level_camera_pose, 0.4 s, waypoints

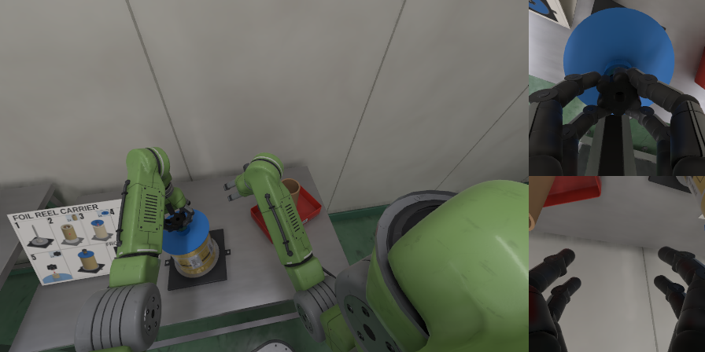R -64 597 484, -25 82 51, -90 0 -44, 89, tips 19 -53 147, 18 53 147, -18 53 147, -18 -52 147. L -270 633 374, 0 100 -1, 85 1 53, 24, tips 24 15 144, 18 -24 146, -18 -10 144, -18 15 144. Base. Camera 927, 0 75 67, 100 0 0
R484649371475582551410500456089t500500500i500500500m500500500r500500500 L432658344500600499585501553024t500500500i500500500m500500500r500500500 B500500500

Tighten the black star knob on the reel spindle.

R484649371475582551410500456090t500499500 L433658344500600500581500559027t500501500i500498500m500498500r500501500
